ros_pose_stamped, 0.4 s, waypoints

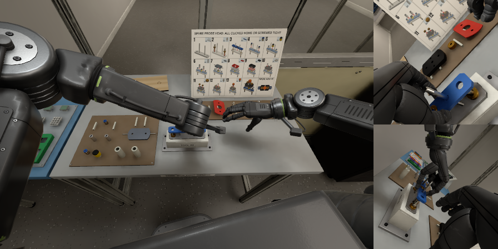R 389 -261 115, 16 39 -91, 36 83 42, 81, tips 13 -10 103, 18 89 104, 3 90 105, -11 90 102, -24 88 86. L 422 -103 94, 2 9 -100, -97 25 0, 10, tips 15 -23 104, 13 -55 105, 6 -37 53, -8 -34 49, -17 -32 45. Base. Head -13 53. Camera 125 -19 536, 58 -13 -80, -23 -97 0
right_pose: {position: {x: 0.3893, y: -0.2609, z: 0.1148}, orientation: {x: 0.197, y: 0.956, z: 0.213, w: 0.042}}
right_gripper: {position: 0.0806}
right_thumb: {thumb_x: 0.0126, thumb_y: -0.0104, thumb_z: 0.1033}
right_index: {index_x: 0.0177, index_y: 0.0890, index_z: 0.1042}
right_middle: {middle_x: 0.0033, middle_y: 0.0897, middle_z: 0.1053}
right_ring: {ring_x: -0.0105, ring_y: 0.0899, ring_z: 0.1022}
right_little: {little_x: -0.0236, little_y: 0.0879, little_z: 0.0857}
left_pose: {position: {x: 0.4224, y: -0.1030, z: 0.0944}, orientation: {x: -0.610, y: 0.791, z: 0.028, w: 0.034}}
left_gripper: {position: 0.0101}
left_thumb: {thumb_x: 0.0147, thumb_y: -0.0233, thumb_z: 0.1041}
left_index: {index_x: 0.0130, index_y: -0.0550, index_z: 0.1049}
left_middle: {middle_x: 0.0057, middle_y: -0.0369, middle_z: 0.0534}
left_ring: {ring_x: -0.0083, ring_y: -0.0341, ring_z: 0.0493}
left_little: {little_x: -0.0173, little_y: -0.0318, little_z: 0.0454}
base: {forward: 0.0000, left: 0.0000, turn_left: 0.000}
head: {pan: -0.228, tilt: 0.931}

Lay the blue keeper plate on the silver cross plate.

right_pose: {position: {x: 0.3892, y: -0.2605, z: 0.1144}, orientation: {x: 0.197, y: 0.956, z: 0.212, w: 0.042}}
right_thumb: {thumb_x: 0.0125, thumb_y: -0.0103, thumb_z: 0.1033}
right_index: {index_x: 0.0178, index_y: 0.0890, index_z: 0.1043}
left_pose: {position: {x: 0.4223, y: -0.1037, z: 0.0807}, orientation: {x: -0.610, y: 0.791, z: 0.027, w: 0.034}}
left_gripper: {position: 0.0000}
left_thumb: {thumb_x: 0.0173, thumb_y: -0.0569, thumb_z: 0.0877}
left_index: {index_x: 0.0196, index_y: -0.0225, index_z: 0.0878}
left_middle: {middle_x: 0.0057, middle_y: -0.0369, middle_z: 0.0538}
left_ring: {ring_x: -0.0084, ring_y: -0.0343, ring_z: 0.0493}
left_little: {little_x: -0.0168, little_y: -0.0318, little_z: 0.0456}
base: {forward: 0.0002, left: -0.0002, turn_left: 0.001}
head: {pan: -0.227, tilt: 0.930}
